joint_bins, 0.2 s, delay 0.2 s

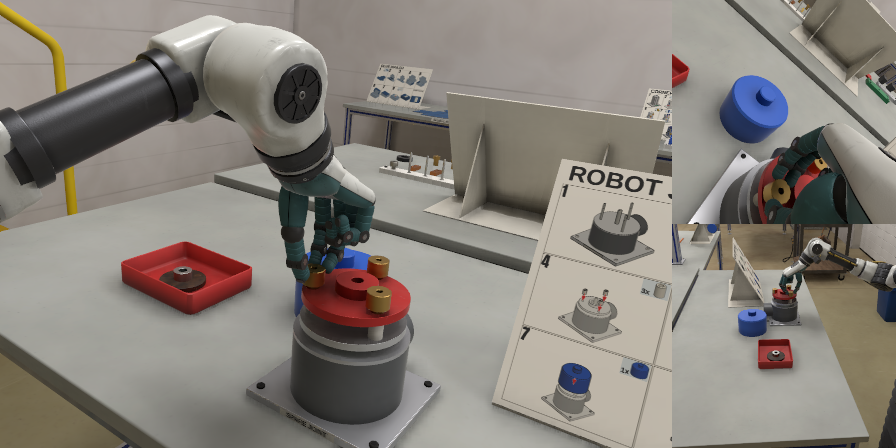R joints 29 63 81 69 -75 -15, 493 -585 156, 1 0 -100, 99 11 1, 19, tips 16 31 123, 23 65 124, 6 66 123, -10 40 64, -21 39 58. Torso joints 337. Base. Camera 80 -902 387, 77 54 -33, 60 -80 8

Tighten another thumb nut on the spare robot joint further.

148 120 107 130 110 90 93 128 130 127 128 128 128 128 128 128 128 128 128 128 128 128 128 128 128 128
